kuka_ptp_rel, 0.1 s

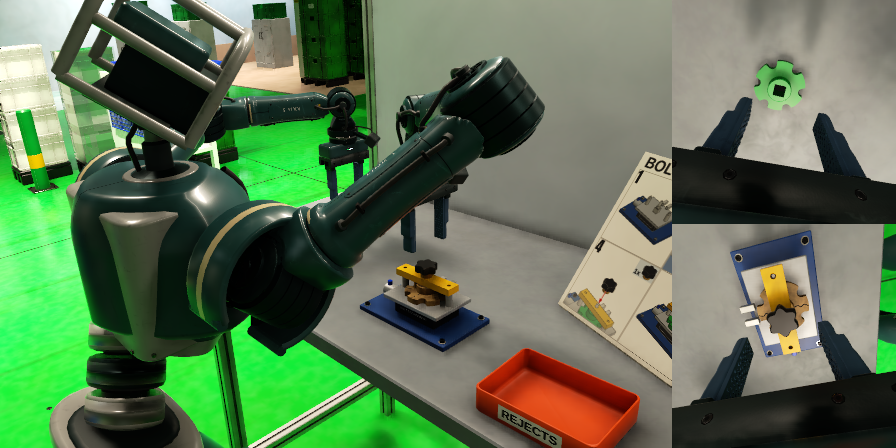R joints -43 147 56 109 -55 76 149, 406 -143 157, 0 0 -100, -100 0 0, 66. L joints 107 36 -104 71 -76 91 -59, 562 245 112, 0 0 -100, -100 5 0, 62. Torso joints 305. Base. Camera -275 -760 555, 58 73 -37, 76 -64 -6

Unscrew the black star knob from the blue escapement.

R: GRIP(62.2)
